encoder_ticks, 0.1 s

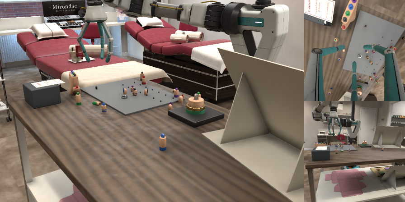R joints 109 59 -86 81 -85 107 38, 570 -356 1028, 0 1 -100, -96 26 1, 70, tips 0 -41 199, 36 20 199, -36 21 199. Torso joints 275. Base. Camera 1196 757 1285, -59 -74 -33, -78 63 -2
3291,2722,1075,2972,1077,3263,2483,70,0,-41,199,36,20,199,-36,21,199,275,0,0,2048

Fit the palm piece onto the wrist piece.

3295,2731,1074,2878,1044,3269,2392,71,0,-42,199,36,21,199,-36,21,199,275,0,0,2048
